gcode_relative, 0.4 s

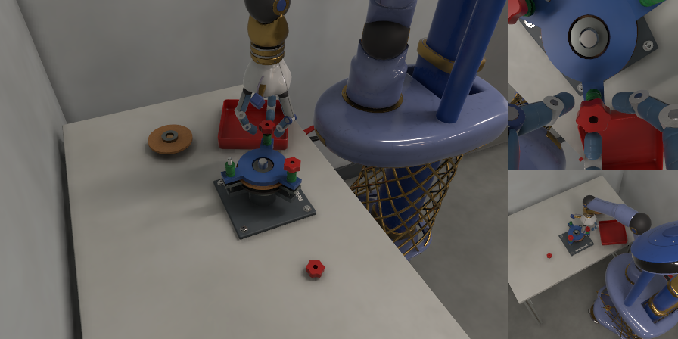R 424 149 149, 0 0 -100, 46 -89 0, 42, tips 0 -29 147, 25 14 146, -25 15 146. Camera 673 758 647, -25 -68 -69, -94 35 -1

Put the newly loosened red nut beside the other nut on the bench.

G91 G1 X0.3 Y0.0 Z0.0 A0.0 B0.1 C-31.2 S27.7
M100 (thumb) 0.0 8.4 -2.0
M100 (index) -7.3 -4.2 -2.1
M100 (middle) 7.2 -4.2 -1.8
